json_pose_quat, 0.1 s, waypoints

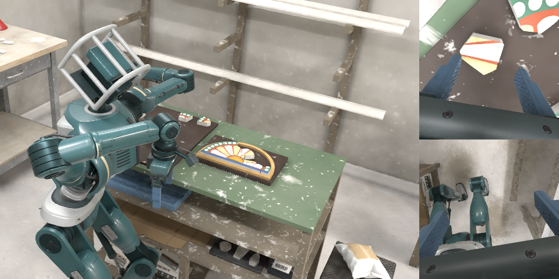R 321 -264 1137, 0 0 -100, 0 -100 0, 110. L -85 615 900, 0 -1 -100, 93 38 0, 69. Base. Camera 606 -1356 1965, -13 86 -50, 98 20 8
{"right": {"position": [0.321, -0.264, 1.137], "rotation": [0.001, -1.000, 0.000, 0.000], "gripper": 0.110}, "left": {"position": [-0.085, 0.615, 0.900], "rotation": [0.003, 0.558, 0.830, -0.001], "gripper": 0.069}, "base": [0.000, 0.000, 0.000]}

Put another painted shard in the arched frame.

{"right": {"position": [0.321, -0.265, 1.137]}, "left": {"position": [-0.098, 0.616, 0.896], "rotation": [0.000, 0.565, 0.825, 0.000]}, "base": [0.000, 0.001, 0.000]}
